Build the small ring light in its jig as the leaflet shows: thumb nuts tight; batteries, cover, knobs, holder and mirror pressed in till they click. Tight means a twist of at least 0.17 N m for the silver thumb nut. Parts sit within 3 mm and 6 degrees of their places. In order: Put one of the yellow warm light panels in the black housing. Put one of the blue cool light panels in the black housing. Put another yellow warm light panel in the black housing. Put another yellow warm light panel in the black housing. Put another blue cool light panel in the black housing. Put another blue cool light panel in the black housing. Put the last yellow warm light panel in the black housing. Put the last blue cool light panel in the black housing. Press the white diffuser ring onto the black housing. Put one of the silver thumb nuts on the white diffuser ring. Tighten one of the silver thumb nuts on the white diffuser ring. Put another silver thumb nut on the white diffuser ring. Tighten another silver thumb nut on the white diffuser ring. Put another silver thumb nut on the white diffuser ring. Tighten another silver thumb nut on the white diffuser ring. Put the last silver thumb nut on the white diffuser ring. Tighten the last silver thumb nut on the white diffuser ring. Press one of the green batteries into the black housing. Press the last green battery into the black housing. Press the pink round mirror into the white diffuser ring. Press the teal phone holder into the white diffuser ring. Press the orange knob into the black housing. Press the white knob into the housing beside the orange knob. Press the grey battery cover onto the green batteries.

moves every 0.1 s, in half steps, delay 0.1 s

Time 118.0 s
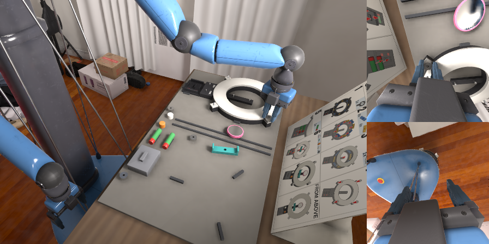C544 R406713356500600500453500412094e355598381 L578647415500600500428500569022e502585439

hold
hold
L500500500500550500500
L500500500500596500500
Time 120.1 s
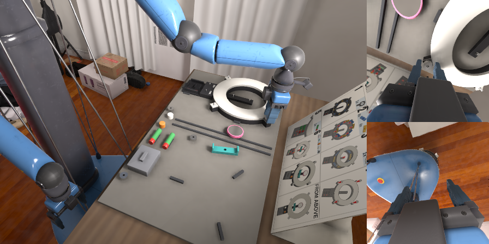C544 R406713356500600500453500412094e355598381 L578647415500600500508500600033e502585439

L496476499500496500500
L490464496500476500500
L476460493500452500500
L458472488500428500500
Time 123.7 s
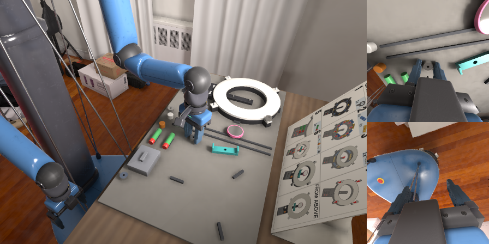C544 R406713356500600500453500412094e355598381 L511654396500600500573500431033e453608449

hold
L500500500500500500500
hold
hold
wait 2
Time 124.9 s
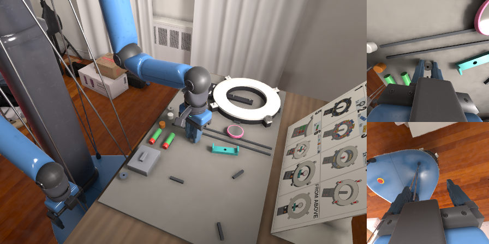C544 R406713356500600500453500412094e355598381 L511654396500600500573500432022e453608449

L501482499
L501468499500496500500
L501456499500492500500
L504448501497486497500
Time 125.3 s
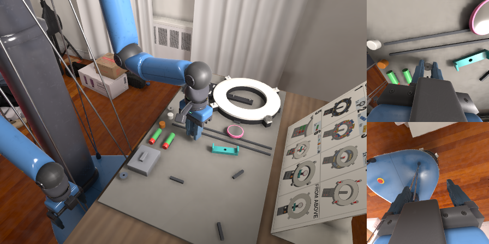C544 R406713356500600500453500412094e355598381 L511649395500600500575500433022e453608449

L507446510494482494500
L517452531492478491500
L525460554490474490500
L534476573494472494500
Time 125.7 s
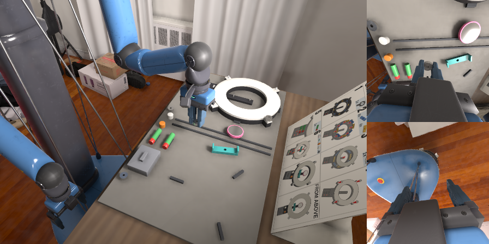C544 R406713356500600500453500412094e355598381 L513639398504600496582494443022e453608450

L543490584500470497500
L548498590501468499500
L548500590503466500500
L545502584503468500500
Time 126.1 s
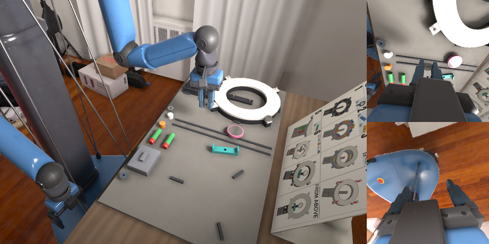C544 R406713356500600500453500412094e355598381 L523636419508600495594490467022e451608454

L541502577501472499500
L530508557501478501500
L518512536503486506500
L510510516
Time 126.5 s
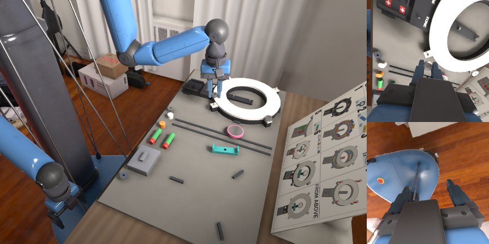C544 R406713356500600500453500412094e355598381 L531637433508600497599492486022e454608455

hold
hold
hold
L497518500501500507500
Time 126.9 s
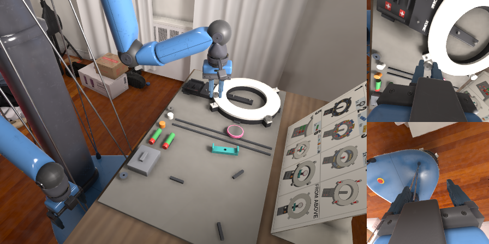C544 R406713356500600500453500412094e355598381 L531638435507600498599493487022e455608455

L497536500504500513500
L500532500504500510500
L501518499
L501510499
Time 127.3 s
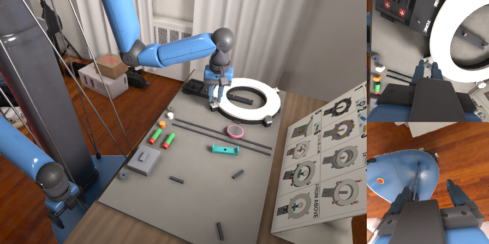C544 R406713356500600500453500412094e355598381 L531644435500600500599500487022e457607454

L499508501
L499508501
L497512500
hold
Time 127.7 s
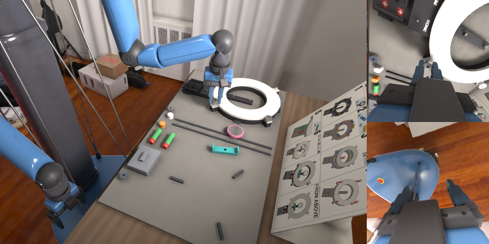C544 R406713356500600500453500412094e355598381 L531644434501600500599499486022e457607454

hold
L500506500
hold
hold
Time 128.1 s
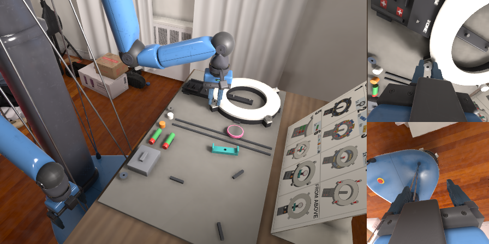C544 R406713356500600500453500412094e355598381 L531646435500600500599500487021e456608454

L500502500
L500508500499508501500
L500506500499546501500
L500504500500588500500
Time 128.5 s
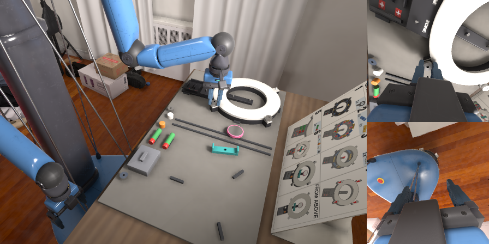C544 R406713356500600500453500412094e355598381 L531647435500600500598500480021e456608454

L499504499500606500500
L499504499500610500500
L499504499500610500500
L499504501500610500500
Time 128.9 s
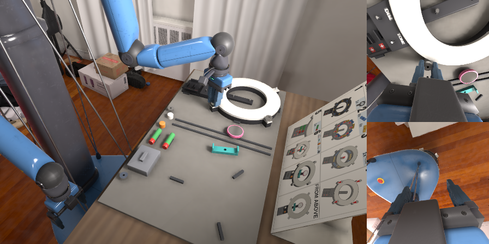C544 R406713356500600500453500412094e355598381 L531647435500600500563500422021e456608454

L499504501500610500500
L500504500500612500500
L500502500500612500500
L500502500500610500500
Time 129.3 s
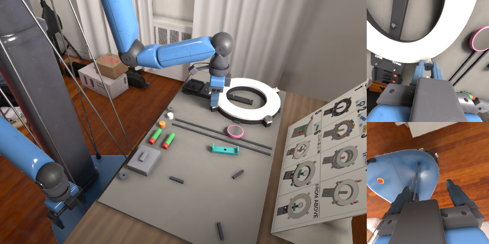C544 R406713356500600500453500412094e355598381 L531647435500600500474500403021e456608454

L500502500500610500500
L500502500500610500500
L500502500500610500500
L500502500500610500500
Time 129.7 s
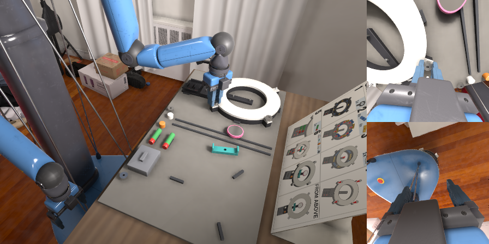C544 R406713356500600500453500412094e355598381 L531647435500600500411500454021e456608454

L500502500500610500500
L500502500500610500500
L500500500500610500500
L500500500500610500500
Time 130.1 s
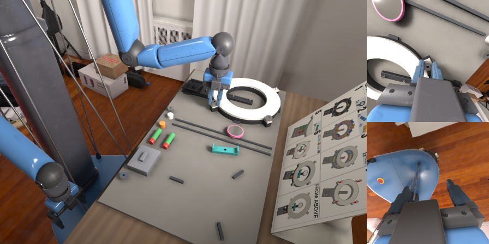C544 R406713356500600500453500412094e355598381 L531647435500600500403500525021e456608454

L501500499500610500500
L501500499501610499500
L501500499501610499500
L501500499500602500514
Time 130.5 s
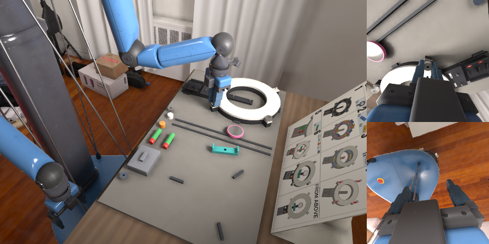C544 R406713356500600500453500412094e355598381 L531647435500600500464500593021e456608454

L501500499500562500507
L501500499500520500500
L501500499500504500500
L500500500
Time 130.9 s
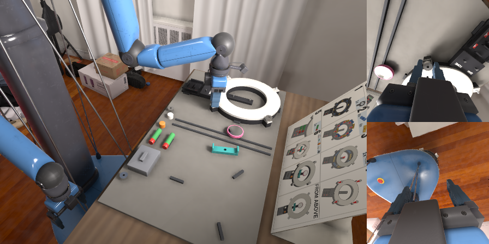C544 R406713356500600500453500412094e355598381 L531647435500600500501500600030e456608454

hold
L499498501500492500505
L500498500500454500500
L500500500500412500500
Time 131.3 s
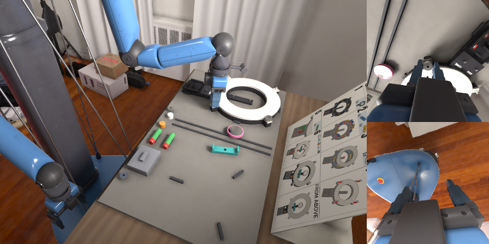C544 R406713356500600500453500412094e355598381 L531647435500600500499500600028e456608454

L500500500500396500500
L499500501500394500500
L499500501500392500500
L500500500500392500500
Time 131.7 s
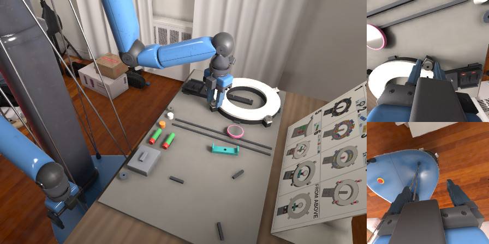C544 R406713356500600500453500412094e355598381 L531647435500600500426500567033e456608454

L500498500500392500500
L500498500500392500500
L500500500500392500500
L499500499500394500500
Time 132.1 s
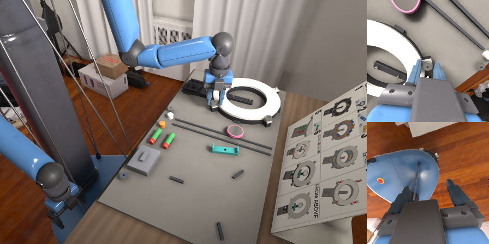C544 R406713356500600500453500412094e355598381 L531647435500600500400500490033e456608454

L499500499500394500500
L500498500500392500500
L499500501500392500500
L499500501500392500500
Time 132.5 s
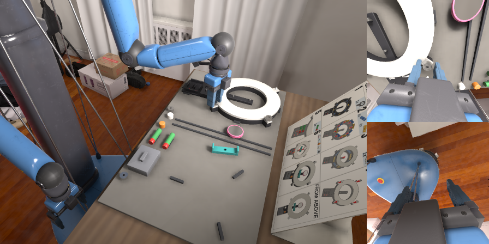C544 R406713356500600500453500412094e355598381 L531647435500600500439500421033e456608454

L500500500500392500500
L501498499500392500500
L500500500500392500500
L500500500500394500500
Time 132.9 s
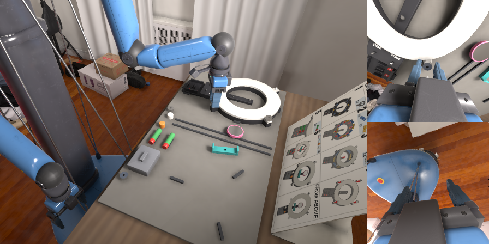C544 R406713356500600500453500412094e355598381 L531647435500600500517500401033e456608454

L500500500500394500500
L500498500499392499500
L500498500499392499500
L500500500500392500500
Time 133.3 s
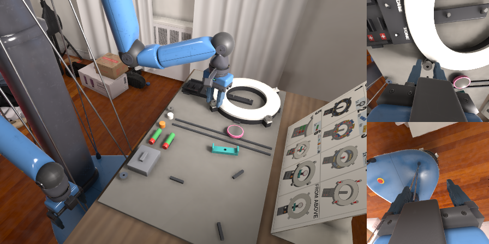C544 R406713356500600500453500412094e355598381 L531647435500600500578500437033e456608454

L500500500500392500500
L500500500500392500500
L500498500500392500500
L500498500500392500467
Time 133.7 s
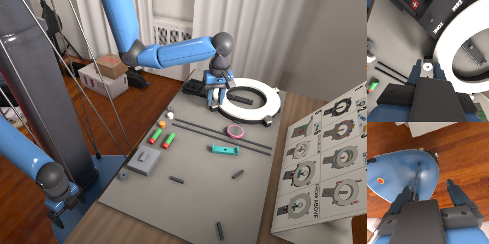C544 R406713356500600500453500412094e355598381 L531647435500600500597500524033e456608454

L500500500500392500500
L500500500500400500500
L500500500500438500500
hold
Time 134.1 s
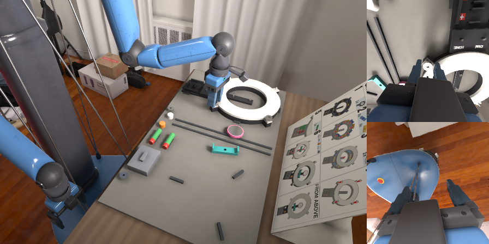C544 R406713356500600500453500412094e355598381 L531647435500600500554500584033e456608454

hold
hold
hold
hold
L500500500500546500500
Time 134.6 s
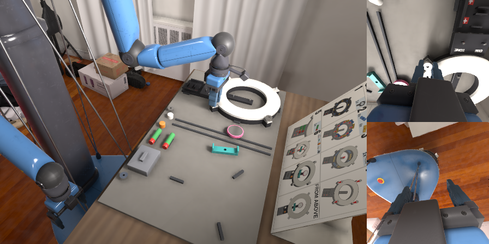C544 R406713356500600500453500412094e355598381 L531647435500600500551500586023e456608454

L500500500500590500500
L500500500500606500500
L500500500500608500500
L500500500500608500500
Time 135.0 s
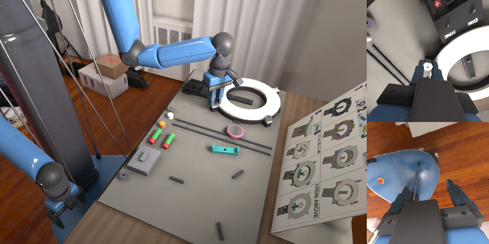C544 R406713356500600500453500412094e355598381 L531647435500600500593500538023e456608454

L500500500500606500500
L500500500500606500500
L500500500500608500500
L500500500500608500500
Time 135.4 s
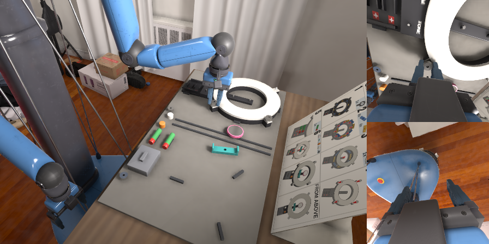C544 R406713356500600500453500412094e355598381 L531647435500600500591500458023e456608454

L500500500500608500500
L500500500500608500500
L501500499499608501500
L501500499499608501500
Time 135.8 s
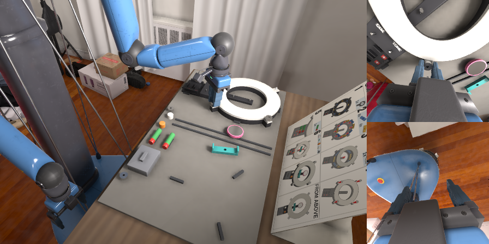C544 R406713356500600500453500412094e355598381 L531647435500600500531500405023e456608454

L501500499500608500500
L501500499500608500500
L501502499500608500500
L501502499500608500500
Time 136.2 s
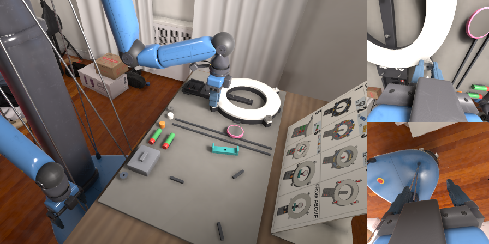C544 R406713356500600500453500412094e355598381 L531647435499600500460500408023e456608454

L500502497500608500500
L500500497500608500500
L501500499500608500500
L501500499500608500500
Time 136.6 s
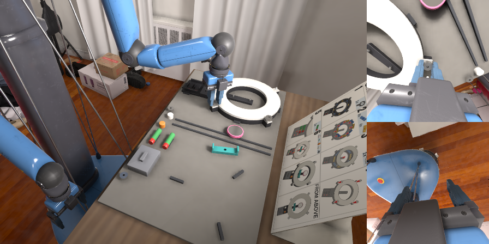C544 R406713356500600500453500412094e355598381 L531647435500600501406500467023e456608454

L501500499500606500500
L501500499500606500500
L501500499499608501500
L501500499499608501500
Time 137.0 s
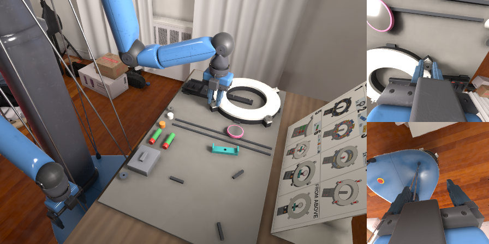C544 R406713356500600500453500412094e355598381 L531647435500600501416500555023e456608454

L500500500500608500500
L500500497500608500500
L500500497500600500515
L500500497500562500505
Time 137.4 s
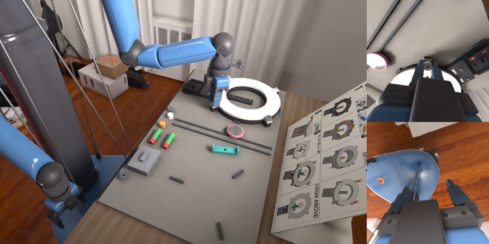C544 R406713356500600500453500412094e355598381 L531647435500600500483500599023e456608454

L499500499500522500500
hold
hold
L500500500
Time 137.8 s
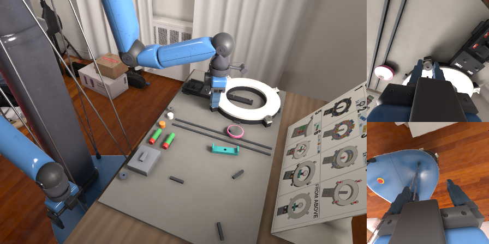C544 R406713356500600500453500412094e355598381 L531647434500600500502500600028e456608454

L500500500500492500505
L501500501500454500500
L500498500500414500500
L500498500500396500500
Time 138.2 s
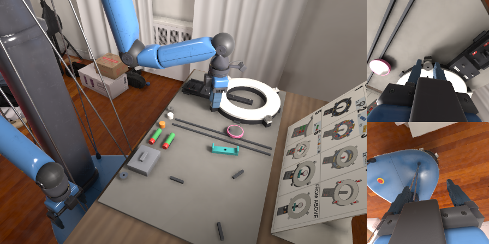C544 R406713356500600500453500412094e355598381 L531647435500600500486500599033e456608454

L500498500500392500500
L500500500500392500500
L499500501500392500500
L499500501500392500500
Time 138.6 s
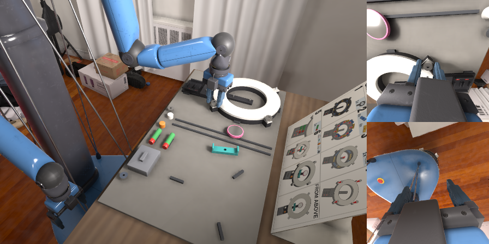C544 R406713356500600500453500412094e355598381 L531647435500600500413500550033e456608454

L500500500500392500500
L500500500500392500500
L500500500500394500500
L500500500500394500500
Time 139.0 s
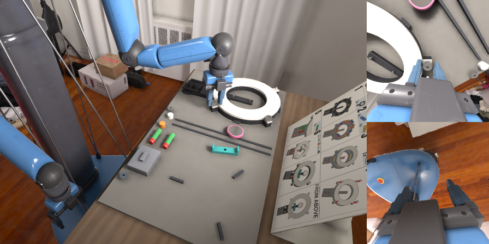C544 R406713356500600500453500412094e355598381 L531647435500600500405500470033e456608454

L500500500500392500500
L500500500500392500500
L500498500500392500500
L500498500500392500500
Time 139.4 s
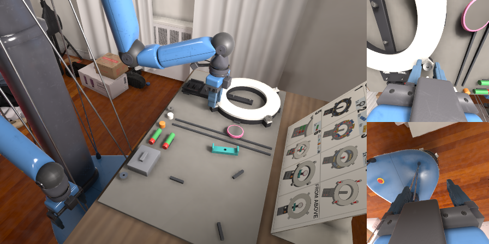C544 R406713356500600500453500412094e355598381 L531647435500600500457500410033e456608454

L499498499500392500500
L499500499500394500500
L500500500500394500500
L501500501500392500500
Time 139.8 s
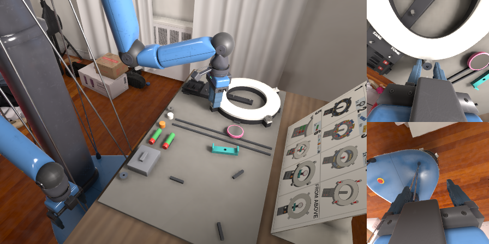C544 R406713356500600500453500412094e355598381 L531647435500600500536500407033e456608454

L501500501500392500500
L500500500500392500500
L500500500499392499500
L500500500499394499500
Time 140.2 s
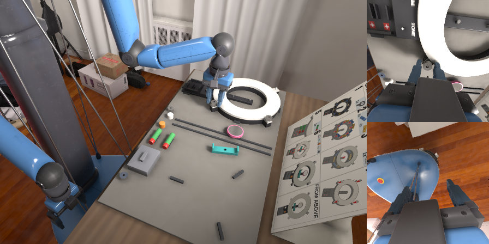C544 R406713356500600500453500412094e355598381 L531647435500600500593500464033e456608454

L499500499500392500500
L499498499500392500500
L500498500500392500467
L500500500500392500500
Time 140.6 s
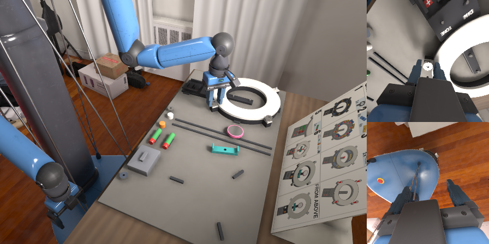C544 R406713356500600500453500412094e355598381 L531647435500600500590500544033e456608454

L500500500500400500500
L500500500500438500500
hold
hold
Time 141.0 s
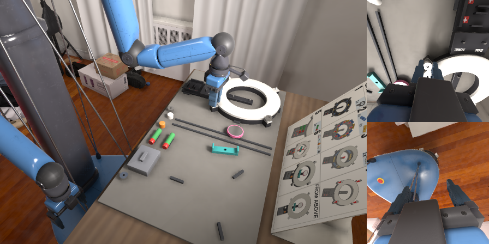C544 R406713356500600500453500412094e355598381 L531647435500600500551500586023e456608454

hold
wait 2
L497500500500546500500
L497500500500592500500
L499500499500606500500
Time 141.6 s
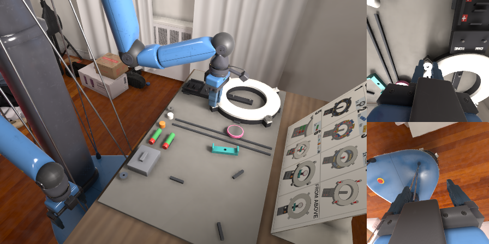C544 R406713356500600500453500412094e355598381 L531647435500600500562500578022e456608454

L500500500500608500500
L500500500500608500500
L500498500500606500500
L500498500500608500500
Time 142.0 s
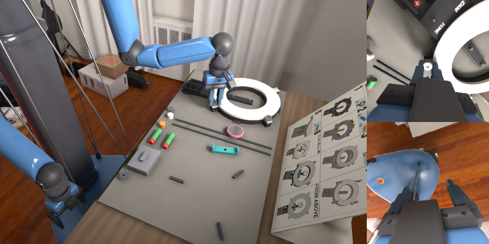C544 R406713356500600500453500412094e355598381 L531647435500600500600500508022e456608454

L500498500500608500500
L500498500500608500500
L500498500500608500500
L500498500500608500500
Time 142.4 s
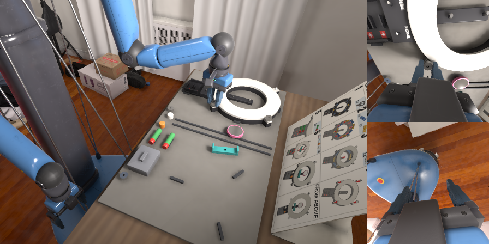C544 R406713356500600500453500412094e355598381 L531647435500600500574500432022e456608454

L500498500500606500500
L500498500500608500500
L500498500500608500500
L501498499500608500500
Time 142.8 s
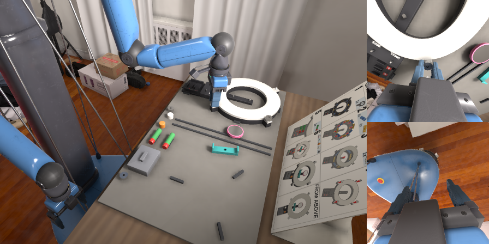C544 R406713356500600500453500412094e355598381 L531647435500600500500500400022e456608454

L501498499500608500500
L501500499500608500500
L501500499500608500500
L500500497500608500500
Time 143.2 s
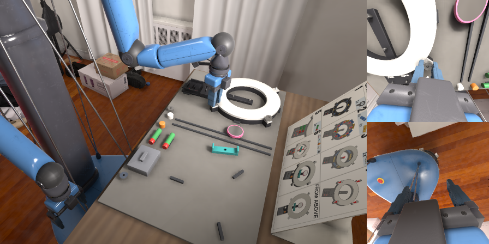C544 R406713356500600500453500412094e355598381 L531647435499600500435500424022e456608454

L499500499500608500500
L499500499500608500500
L500498497500608500500
L500498497500608500500
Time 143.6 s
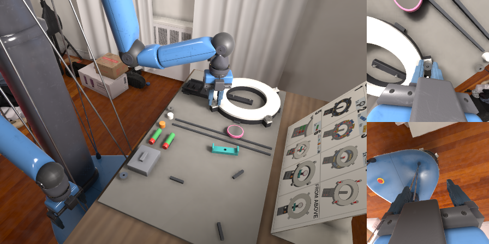C544 R406713356500600500453500412094e355598381 L531647435500600501400500507022e456608454

L500498497500608500500
L500498497499608501500
L500498497499608501500
L500498497500608500500
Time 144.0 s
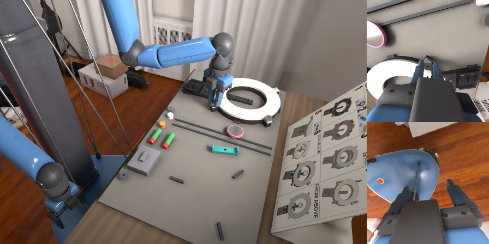C544 R406713356500600500453500412094e355598381 L531647435500600500437500578022e456608454

L499498499500600500515
L499498499500562500505
hold
hold
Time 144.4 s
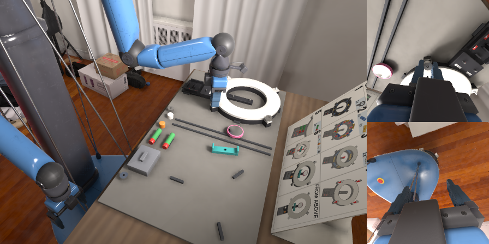C544 R406713356500600500453500412094e355598381 L531647435500600500500500600022e456608454

hold
L500500500
L501500501500492500505
L501500501500454500500
